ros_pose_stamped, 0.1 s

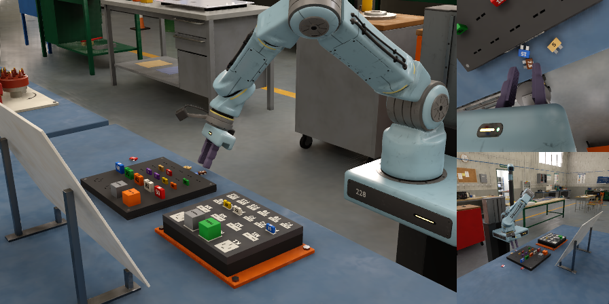R 472 -300 34, 43 -10 -90, -24 -97 -1, 24. Base. Camera 1204 792 537, -56 -75 -35, -80 60 -2
pose: {position: {x: 0.4719, y: -0.2996, z: 0.0336}, orientation: {x: 0.966, y: -0.118, z: 0.228, w: 0.023}}
gripper: {position: 0.0240}
base: {forward: 0.0000, left: 0.0000, turn_left: 0.000}

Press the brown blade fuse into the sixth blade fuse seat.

pose: {position: {x: 0.4719, y: -0.2995, z: 0.0339}, orientation: {x: 0.966, y: -0.118, z: 0.228, w: 0.024}}
base: {forward: 0.0000, left: 0.0002, turn_left: 0.000}
